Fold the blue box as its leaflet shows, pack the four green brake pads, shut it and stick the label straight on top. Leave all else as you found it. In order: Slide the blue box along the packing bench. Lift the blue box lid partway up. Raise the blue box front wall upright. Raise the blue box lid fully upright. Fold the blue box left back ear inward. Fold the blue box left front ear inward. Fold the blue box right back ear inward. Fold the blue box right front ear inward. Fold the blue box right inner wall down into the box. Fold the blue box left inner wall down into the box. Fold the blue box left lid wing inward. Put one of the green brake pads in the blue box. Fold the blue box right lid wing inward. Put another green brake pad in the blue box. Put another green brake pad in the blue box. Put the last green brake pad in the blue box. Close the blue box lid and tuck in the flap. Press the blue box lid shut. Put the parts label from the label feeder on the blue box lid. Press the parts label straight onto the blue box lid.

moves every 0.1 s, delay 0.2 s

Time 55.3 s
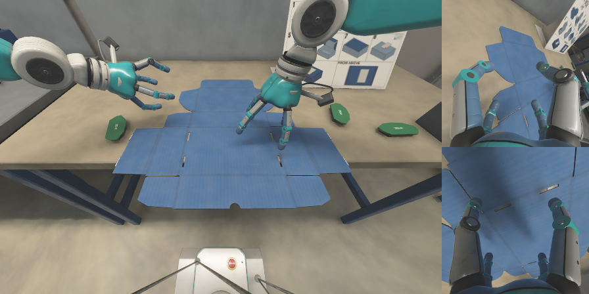C551 R528565320484599496411483458126t500427623i573500623m500573623r427500623e598493289 L457554347566551556538414533090t500552624i551500623m500449623r448500624e379490271 E500550

R489500490502493497500 L498499500505513497500
R488501488502491496500 L498498500506515496500
R487500488502491495500 L498499499506515496500
R487501488502491495500 L499499499506515496500
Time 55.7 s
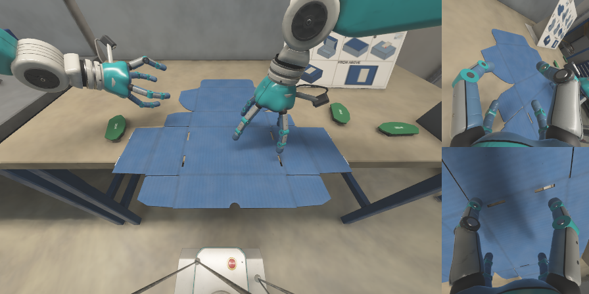C551 R524565317487599496415487449126t500427623i573500623m500573623r427500623e595492291 L455553348575544550538410522090t500552624i552500623m500449623r448500624e386476282 E500550

R487501488502491496500 L500498500507515496500
R488501488502491496500 L499499500507515496500
R488501488502491496500 L498499500507515495500
R489503490502493496500 L498498501506515495500
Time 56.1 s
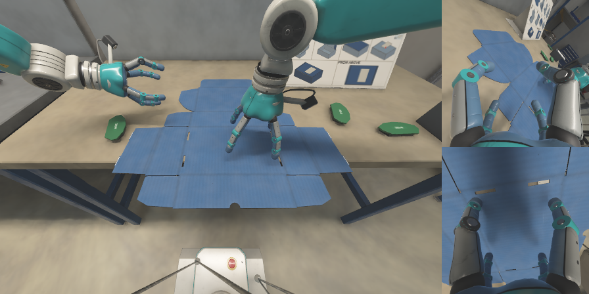C551 R519566312495600498422495437126t500427623i573500623m500573623r427500623e588493292 L455553348587535535536407504090t500552624i552500623m500449623r448500624e393478286 E500550

R492507493501495497500e487501501 L499498501506515496500
R496510495501497499500 L500499501506513496500
R499509497 L500499500505509497500
R501509499500500500500 L500498501504507498500
